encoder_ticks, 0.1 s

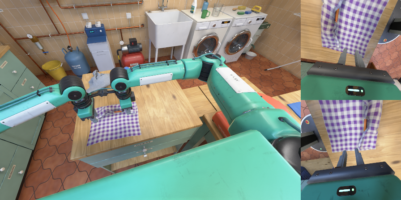R joints 80 21 -89 109 80 -91 -2, 479 -3 927, 0 0 -100, 100 0 0, 26. L joints 71 44 -78 120 77 -95 -16, 479 162 927, 0 0 -100, -100 0 0, 26. Torso joints 645. Base. Camera 128 -20 1429, 60 -17 -78, -28 -96 0
2954,2283,1035,3291,2954,1016,2029,26,2852,2545,1156,3416,2920,966,1871,26,645,0,0,2048

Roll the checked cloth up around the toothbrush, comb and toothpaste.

2949,2281,1033,3296,2949,1017,2041,26,2847,2548,1153,3421,2915,970,1874,26,645,0,0,2048
